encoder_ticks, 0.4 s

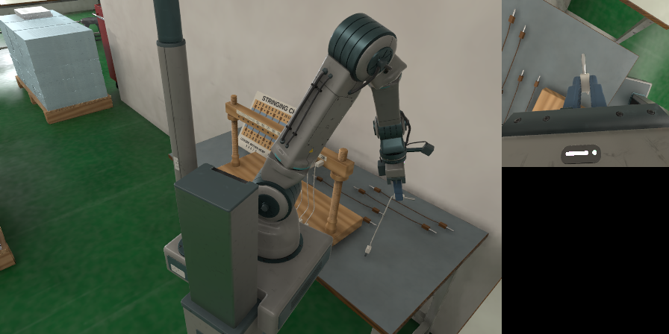R joints 76 19 55 133 -55 36 -87, 390 -225 326, 9 -29 -95, -95 -32 1, 13. Torso joints 610. Base. Camera -545 -365 977, 68 49 -55, 58 -81 0
2913,2269,2673,3561,1421,2458,1058,13,610,0,0,2048

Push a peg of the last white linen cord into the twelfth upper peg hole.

2911,2270,2672,3559,1420,2459,1059,0,610,-96,1,2039
